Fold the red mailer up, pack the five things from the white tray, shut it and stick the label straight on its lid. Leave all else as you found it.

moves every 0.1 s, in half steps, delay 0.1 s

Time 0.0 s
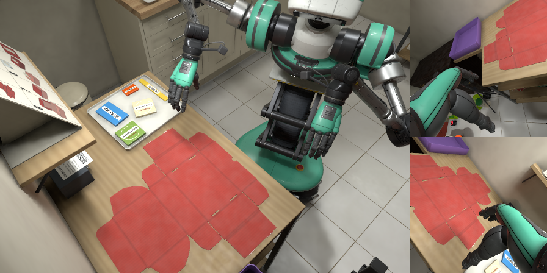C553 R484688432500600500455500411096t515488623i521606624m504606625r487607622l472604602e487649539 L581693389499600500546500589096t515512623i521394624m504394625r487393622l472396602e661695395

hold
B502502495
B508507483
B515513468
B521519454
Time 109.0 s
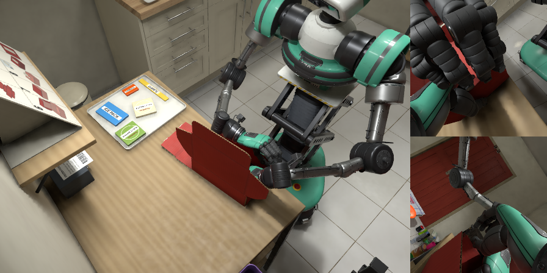C553 R553713378543564436573434483017t512536622i521567626m504567626r487568622l472570610e527716490 L538736370508599491563488424002t519464624i522445621m504448620r489452613l477457601e626700373

R502524497t506485504
Rt507481505
Rt508478505
Rt510476505
Rt511473505
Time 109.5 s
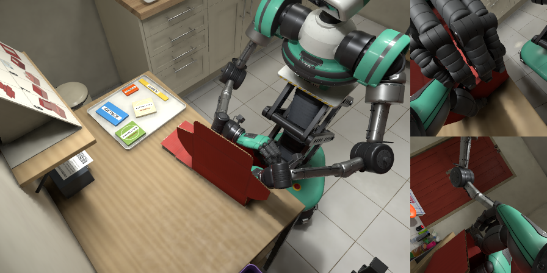C553 R552713379543564436573434483014t510538621i521567626m504567626r487568622l472570610e527716490 L538736370508599491564488424002t519464624i522446621m504448620r489452613l477457601e626700373

Rt512471505
Rt513469504
Rt514468504
Rt514466503
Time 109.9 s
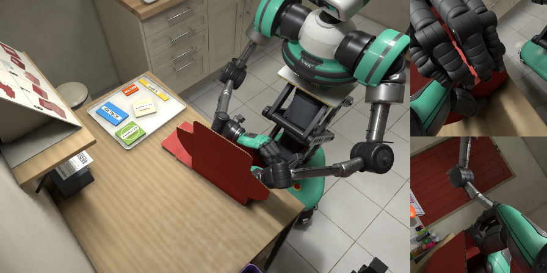C553 R552713378543563436573434483016t512536622i521567626m504567626r487568622l472570610e527716490 L538736370508599491563488424002t519464624i522446621m504448620r489452613l477457601e626700373

Rt515465503 Lt497486496i499489504m500491505r498486509l496488507
Rt516464502 Lt497493499i499491504m500492505l495483508
Rt516464502 Lt497492499m500495504r498490506l496486506
Rt517464501 Li500494503m500498502l499493502
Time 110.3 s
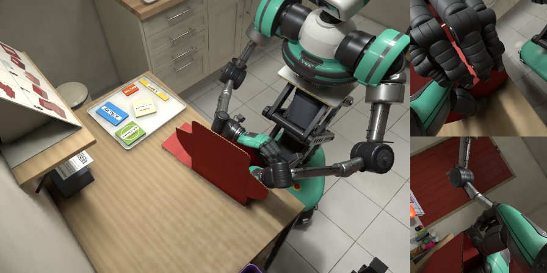C553 R553712379543563435573434483021t513531623i521567626m504567626r487568622l472570610e526716490 L539735370508599491564488424005t518464624i521443622m504443623r488440621l473444608e626700373

Rt517465501
Rt518464500 Lt499492497
hold
Rt518464500
Rt519464500
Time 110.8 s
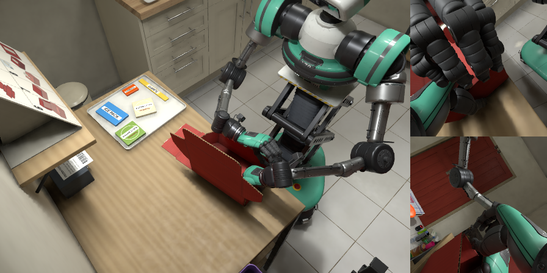C553 R553712379542563435573434483023t513529623i521567626m504567626r487568622l472570610e526716490 L539735370508599491564488424005t518464625i521443623m504444623r487440621l473440609e627700373

Rt519464499
Rt519463499
R500532496t518464499
R500520496
R502506497t518465499
R497492501
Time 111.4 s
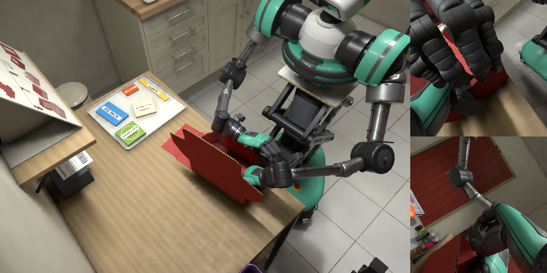C553 R553711378542563435573434483027t515526624i521567626m504567626r487568622l472570610e526715490 L539735370508599491564488424005t518464624i521443623m504444623r487440621l473440609e627700373

R491482504t516472499
R490490505t513478498 Lt500493498i500495502
Rt494511501
Rt485526501
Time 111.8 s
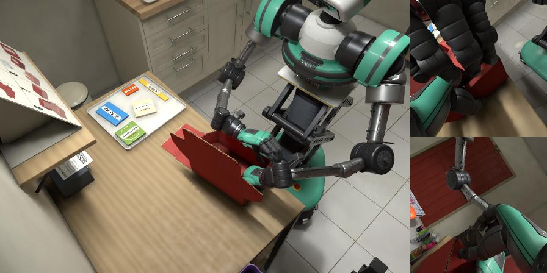C553 R552708379543564437573434482056t532497624i521567626m504567626r487568622l472570610e525715490 L539735370508599491564488424005t518464624i521443623m504444623r487440621l473440609e627700373

R499500497t486526501
Rt492515499
Rt497507499
R484484511t499496499i500507500m500507500r500507500l500507500 L500512500t501486495i500499500m500499500
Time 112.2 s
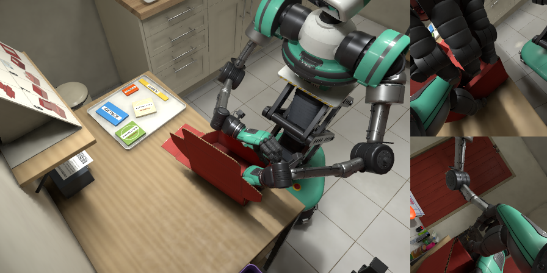C553 R552707379543564437573434482028t516525625i521567626m504567626r487568622l472570610e525715490 L539735370508599491564488424005t518464624i521443623m504444623r487440621l473440609e626700373

R459454528t500489500i500513500m500512500r501511500l500512500 L500510500t502476490i500505499m500502499r501502500l500501500
R434448546504502500500t500484500i500517500m500516500r501515500l500516500 L500506500t503471486i499508497m500504498r501503499
R418468555514510504500t500485500i500515500m500514500r500513500l501512500 L500504500i499509497
R412486558520514506500r500510500e453474556 L500504500t502473487i499510496m500505498r500502499
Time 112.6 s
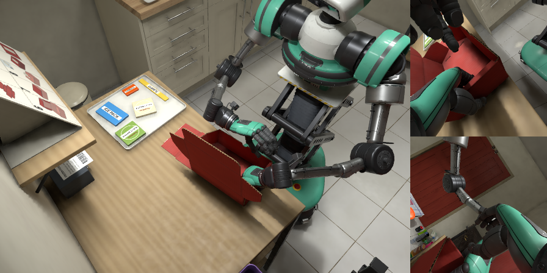C553 R544700385542565437573434481049t515515625i521579626m504579626r488579622l472582610e520712493 L539735370508599492564488424003t518462624i521442623m504444623r488441621l473441609e626700373

R411494560523516505500l500503499 Lt502474488
R413498563525516506500 Li500511496
R416502566525516506500
R422504571524516508500l500503499
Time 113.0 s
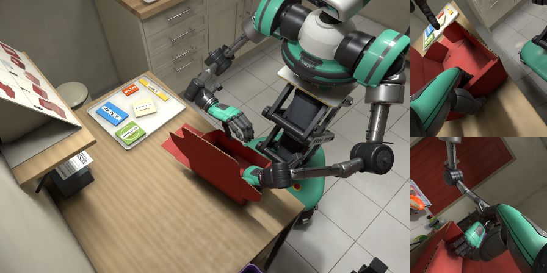C553 R524699398532577444572442461068t515506625i521588626m504588626r488588622l473588610e511707505 L538735370508599492564488424003t518461624i520442623m504444623r488443620l473441609e626700373

R429510578524516508500 L502504501
R438514584525516506500 L504504505498502499500
R441516586525516506500 L508504510498508499500
R441518586524516508500 L510504511500510500500
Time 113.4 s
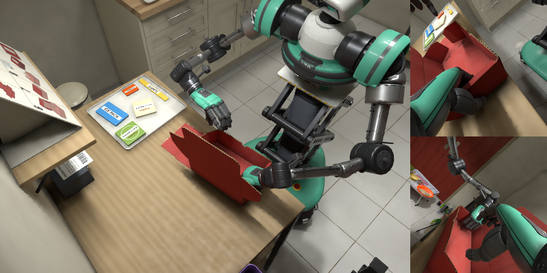C553 R508701416522587456568454443068t515505624i521588626m504588626r488588622l473589609e507701520 L538735370508599491564488424003t518461624i521442623m504444623r488443620l473441609e627700373

R439524582524516508500e495464568 L510504514501510498500
R434534574523516505500e495464556 L512504515499510497500i500510497
R429542564523516505500 L510504514498512499500
R426548557525516506500 L510504514500512500500
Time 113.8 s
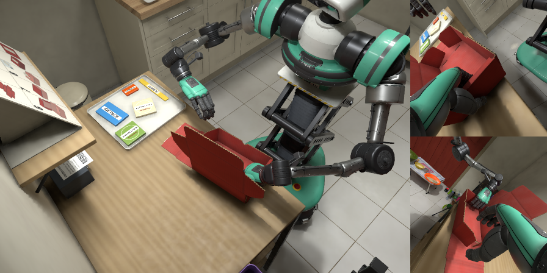C553 R494707434513594469562468428068t515505624i521588626m504588626r488588622l473589609e506694535 L540735373508599491558488419003t519461624i521441623m504445623r488443620l473441609e627701373

R425554552525516506500 L510504514500510500500
R424556549524516508500 L508504510498508499500
R422556548524516508500 Lt499475489
R430550543522516507500
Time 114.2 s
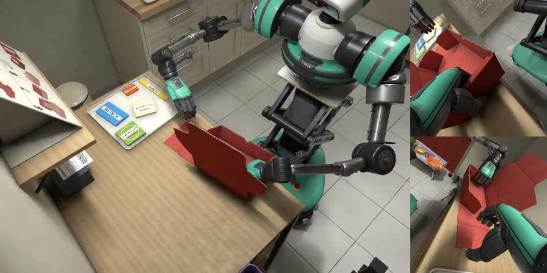C553 R477719447506599485553484417068t515505624i521588626m504588626r488588622l473589609e506690539 L542735375506599490552488415002t520461624i521441623m504445623r488443620l473441609e628701373

R445542534517512506500
R465526523511508505500
R486510510
R499502502502500501500
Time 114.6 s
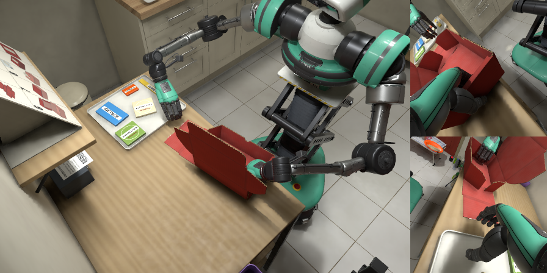C553 R465728455501600498545497411068t515505624i521588626m504588626r488588622l473589609e505689538 L542735375507599490552488415002t520460624i521441623m504445623r488443620l473441609e628701373

R501500498 Lt498476489i499511496m500503499
hold
R492492486500496500500
R481478459500490500500
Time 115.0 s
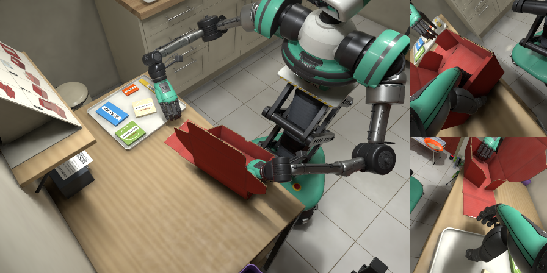C553 R465728455501600498545498411068t515505624i521588626m504588626r488588622l473589609e505689538 L542735375507599490552488415002t520460624i521441623m504445623r488443620l473441609e628701373

R482476453500490500500
R491486473
hold
Lt497477489m501503498
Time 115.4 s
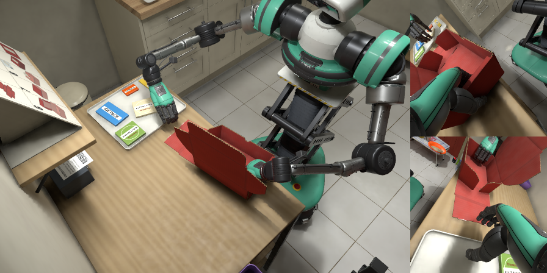C553 R461725448501600498550498414068t515505624i521588626m504588626r488588622l473589609e501690528 L542735375507599490552488415002t520460624i521441623m504445623r488443620l473441609e628701373

hold
hold
Re509520486
Re514536474
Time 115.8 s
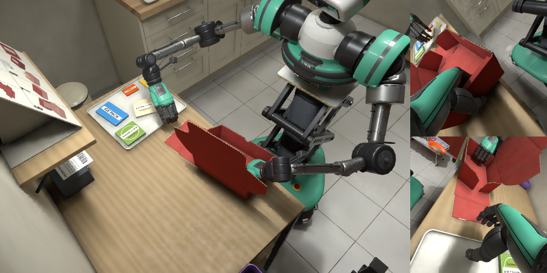C553 R461724448501600498550498414068t515505624i521588626m504588626r488588622l473589609e502691527 L542735375507599490552488415002t520460624i521441623m504445623r488443620l473441609e628701373

R502502501e516538470
Re515534469
Lt496477489i500512495
Re503510488
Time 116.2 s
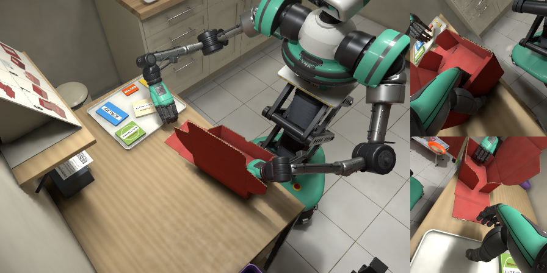C553 R461725448501600498550498414068t515505624i521588626m504588626r488588622l473589609e505698522 L542735375507599490552488415002t520460624i521441623m504445623r488443620l473441609e628701373

R500500500
L502504501t496477490i499515494
hold
Rt504502500i500504500m500498500r500498500l498504499
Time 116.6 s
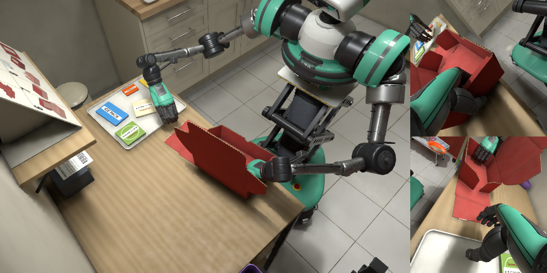C553 R461725448501600498550498414068t515505624i521588626m504588626r488588622l473589609e505699521 L542735375507599490552488415002t519460624i521441623m504445623r488443620l473441609e628701373

Rt513517500i499503500m500490500r499489500l494500500
Rt510518502i500513498m498494503r496493502l498488503
Rt507527497i502513498m500487498r498487499l498488503 L500504500
Rt503530491i502513497m501487497r500487498l499488502
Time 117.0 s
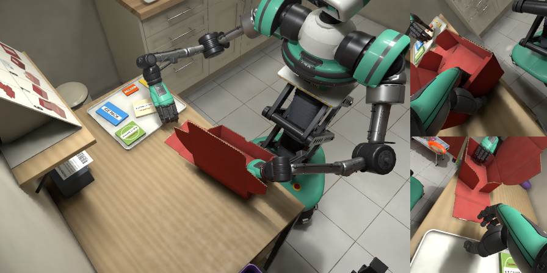C553 R461725448501600498550498414054t526521626i521598625m503581628r485580623l470581612e505699521 L542735375507599490552488415002t519461624i520441623m504445623r488443620l473441609e628701373

Rt503530489i502513496m501487497r501488498l500488501
Rt502528485i501513495m501488496r501488497l502488500
Rt501525482i501512495m500488495r501488496l503489500
Rt501522480i501511495m500489495r502489496l504489499
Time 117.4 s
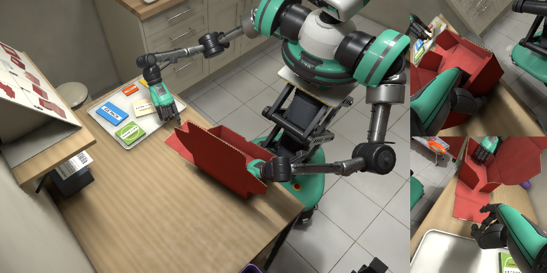C553 R461725448501600498550498414012t529562608i524617619m505561621r486561618l472561613e505699521 L542735375507599490552488415002t519461624i520441623m504445623r488443620l473441609e628701373

Rt501517483i501509495m500489494r502489495l504489498
Rt501513487i501506496m500490494r502489494l504490497
Rt500509492i501505497m500490493r501490494l503492498
Rt500505496i501505496m501491492r501490493l502495498
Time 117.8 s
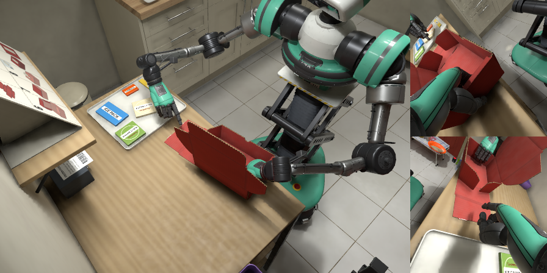C553 R461725448501600498550498414000t531582590i525626613m504547613r489547612l477549610e505699521 L542735375507599490552488415002t519461624i520441623m504445623r488443620l473441609e628701373

Rt499501498i501505496m501491492r501491493l502495498
R500506500t503500499i500505496m502492492r501491492l504502500 Lt495477490i500515494
R500516500t504500499i500506495m500492492r501492492
R503522499t504499499i500506494m500493491r501492492
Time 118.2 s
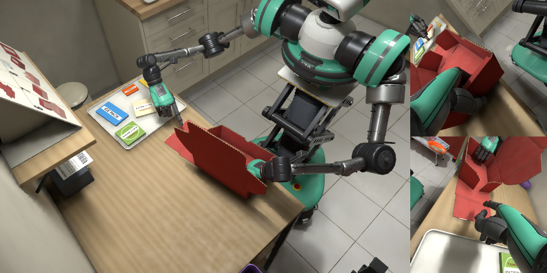C553 R461726448501600498550498414000t533583588i525633608m506536603r490535602l475549610e506699521 L542735375507599490552488415002t519461624i521441623m504445623r488443620l473441609e628701373

R503522499t504499499i501505495m499493490r501493491l506499499
R502522501t504499499i501505494m500494490r501494491l505496498
R500520500t497500500i501507492m500495490r501494491l504495498
R501514498t494500500m500497492r501495491
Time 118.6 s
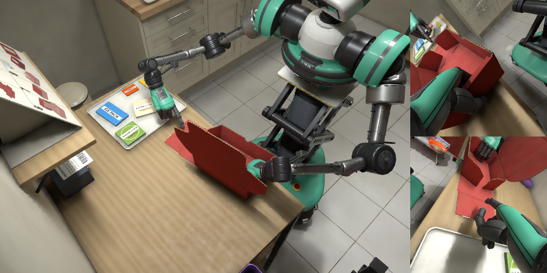C553 R462731448501600498550498414000t537583586i526640600m506528590r491527590l478545608e507701521 L542735375507599490552488415002t519461624i521441623m504445622r488443620l473441609e628701373

Rt494500501m500499494r501496492
Ri500501499m500500495r500498494l502501500
Rm500501496r500500495
Rm500501496r500501496l502501500
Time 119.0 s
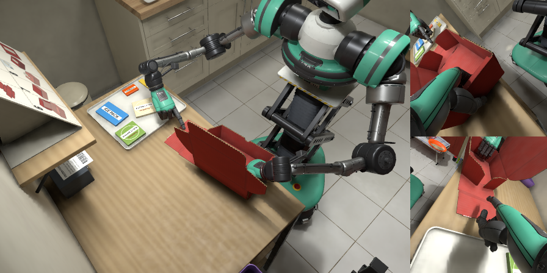C553 R462732448501600498550498414000t531583587i527644596m506527583r492523582l479544608e507701521 L542735375507599490552488415002t519461624i521441623m504445622r488443620l473441609e628701373

Rm500501497r500501496
Rm500502497r500501496
R502500501m500502497r500501496
Rm500502497r500501496
Rm500502496r500501496 Lt494478490m500502499
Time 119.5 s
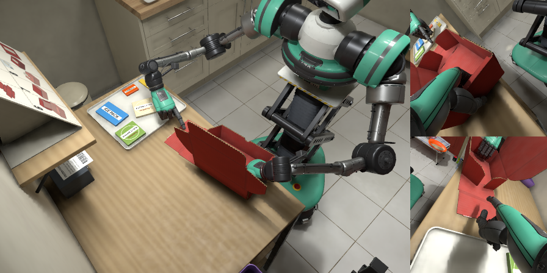C553 R462732448501600498550498414000t531583587i527644596m506530577r492525575l479544608e507701521 L542735375507599490552488415002t519461624i521441623m504445622r488443620l473441609e628701373

Rr500502497
Rm500502497r500502497
R498508499m500502497r500502497
R497532498501498498500m500502497r500502497
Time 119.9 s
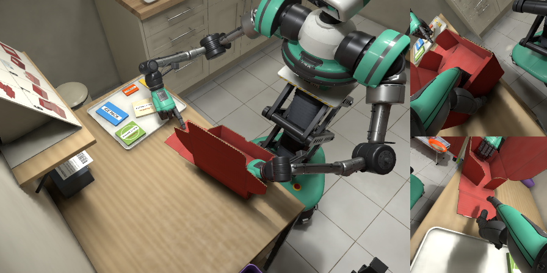C553 R462732448501600498550498414000t531583587i527644596m506532573r492527571l479544608e507701522 L542735375507599490552488415003t519461624i521441623m504445623r488443620l473441609e628701373

R498550499m500502497r499502497 L500504500501502498500
R499544502m500502497r499502497
R507528507502504501500m500502497r499502497l502504501
R521520523503508499500m500502497r500502497
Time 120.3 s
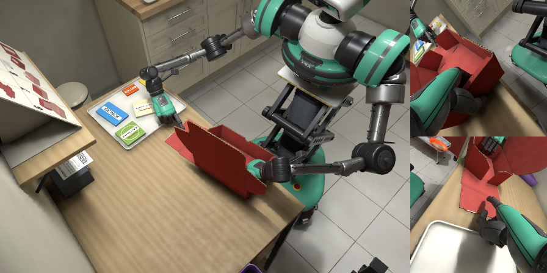C553 R461739448500600498551498414000t531583587i527644596m505535569r491530567l479541607e508702520 L542735375507599490551488415003t519461624i521441623m504445623r488443620l473441609e628701373

R531520536504510498500m500503497r500502497l503505501 L500504500
R537520542505512496500r500502497
R540518542503514495500m500503498r500502497
R541516540504514493500m500502498r500503498
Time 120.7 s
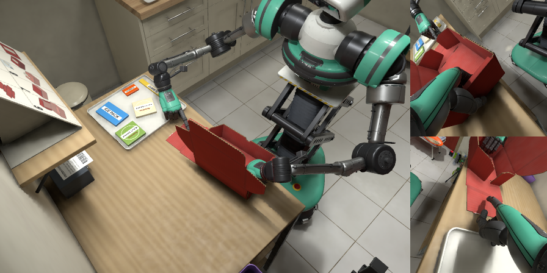C553 R468739454498600497544498410000t531583587i527644596m505538565r491533563l475541607e513705530 L542735375507599490551488415003t519461624i521441623m504445623r488443620l473441609e628701373

R539516536504512493500r500503498
R529516525504508493500r499503498
R518516516504504493500r499502498
hold
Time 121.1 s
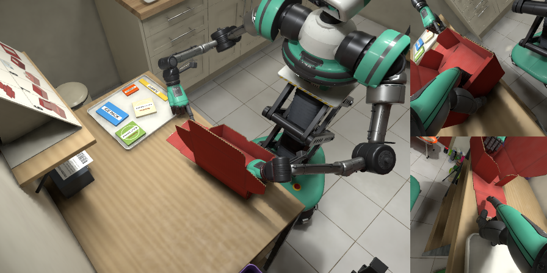C553 R474739460498600498537498407000t531583587i527644596m505540564r490537560l474541607e519706540 L542735375507599490551488415003t519461624i521441623m504445623r488443620l473441609e628701373

Rr500501499
hold
hold
R502498504
R502482501
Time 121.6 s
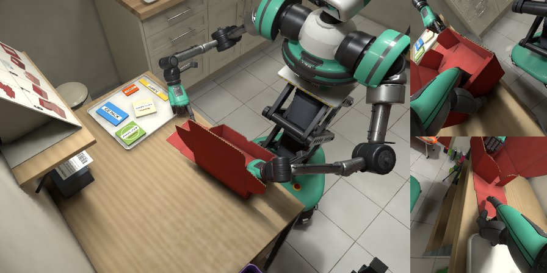C553 R475739460498600498537499407000t531583587i527644596m505540564r490538558l475541607e520706541 L542735375507599490551488415003t519461624i521441623m504445623r488443620l473441609e628701373

R493466481508496498500
R483456459514490504500
R481454448516486508500
R483456449516484508500
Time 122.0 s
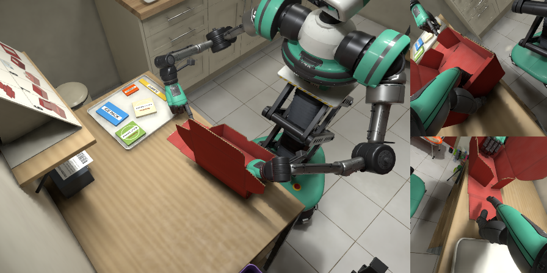C553 R473732455497600506541506409000t531583587i527644596m505540564r490538558l479545608e514703536 L542735375507599490551488415003t518461624i521441623m504445623r488443620l473441609e628701373

R481458451515484507500
R482460453515486507500
R490474470510492504500
hold
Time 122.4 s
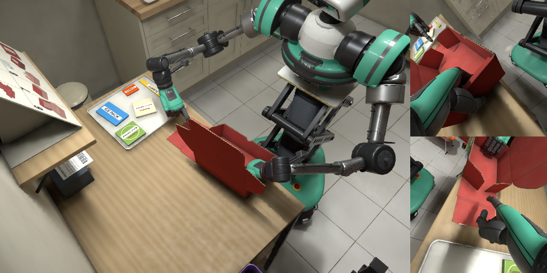C553 R469723445491598516550519416000t531583587i527644596m505540564r490538558l479546608e505698521 L542735375507599490551488415003t518461624i521441623m504445623r488443620l473441609e628701373

R500500500
hold
Rl501505501
Rl502504500
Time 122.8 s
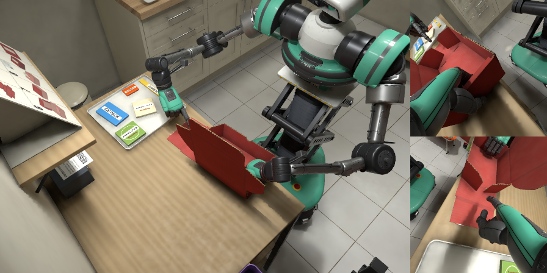C553 R468723445491598517551519416000t531583587i527644596m505540564r490538558l479546609e504697519 L542735375507599490551488415003t518461624i521441623m504445623r488443620l473441609e628701373

Rl503495497
Rl503492496
Rl503492496
Rl503495497
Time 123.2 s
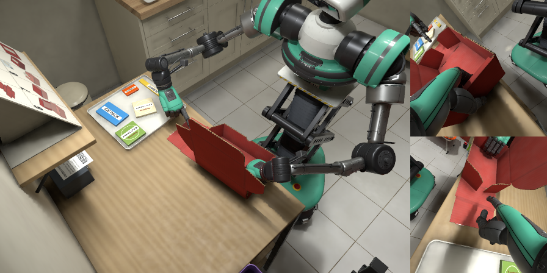C553 R468723445491598517550519416000t531583587i527644596m505540564r490538558l479540605e504697519 L542735375507599490551488415003t518461624i521441623m504445623r488443620l473441609e628701373

Rl503497497 Lt496478491m500502500
Rl503498497
Rl503498497
Rl503497497
Rl504497496
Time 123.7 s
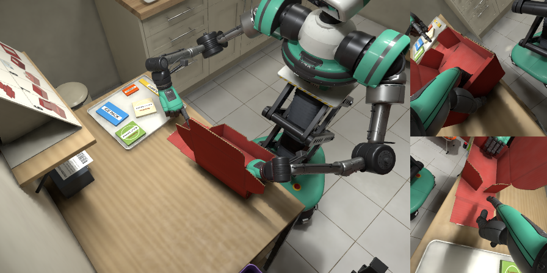C553 R468723445491598517550519416000t531583587i527644596m505540564r490538558l480535601e504697519 L542735375507599490551488415003t519461624i521441623m504444623r488443620l473441609e628701373

Rl504498497
Rl503499497
R500504500503500502500l503499497
R501528498514500509500
R503548495522500514500l502500498
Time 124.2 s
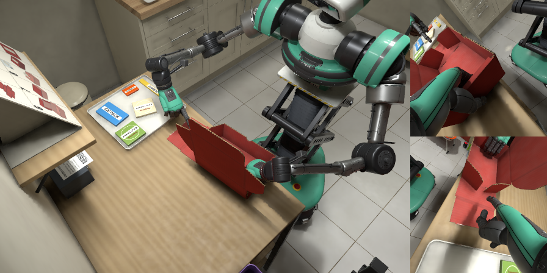C553 R468723445490598518550520416000t531583587i527644596m505540564r490538558l483532596e504697519 L542735375507599490551488415003t519461624i521441623m504444623r488443620l473441609e628701373

R502544497517500511500l502500498
R501528498l502500498
R500518500l502500497
R500512500l502500497
